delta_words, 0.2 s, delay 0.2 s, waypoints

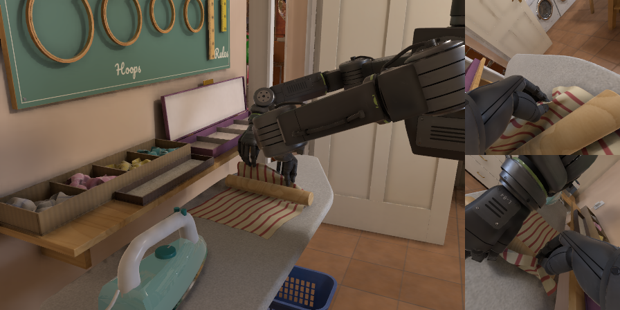R 65 401 1184, 0 100 0, -50 0 -87, 0, tips 12 44 100, 18 47 106, 3 47 106, -10 40 103, -24 41 92. L 167 454 1142, -5 100 -8, -50 -9 -86, 0, tips 13 -39 101, 19 -48 106, 4 -46 105, -11 -41 102, -23 -43 92. Base. Camera 1366, 0 30 95, 100 0 0

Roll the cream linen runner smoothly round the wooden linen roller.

R left 10 near 14t507530476i498474486m501485492r499501500l500501500 L left 5 up 16 near 10 tipaway 1 tipright 1t504475485i497521490m500509495r500500500l500501500
